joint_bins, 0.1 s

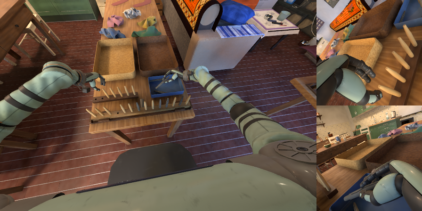R joints 39 38 -29 69 129 -59 9, 556 -135 87, -28 84 -47, 95 32 0, 2, tips 13 31 104, 20 45 105, 4 47 105. L joints 43 60 -37 108 75 -72 42, 528 225 133, 0 0 -100, -89 46 0, 25, tips 13 -20 104, 20 -58 105, 5 -58 105. Torso joints 230. Base. Camera 135 -12 594, 45 -10 -89, -16 -99 2

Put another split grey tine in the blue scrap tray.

128 124 129 122 129 126 123 0 128 128 128 128 128 128 128 128 128 125 125 126 125 122 132 125 82 128 128 128 128 128 128 128 128 128 128 128 128 128
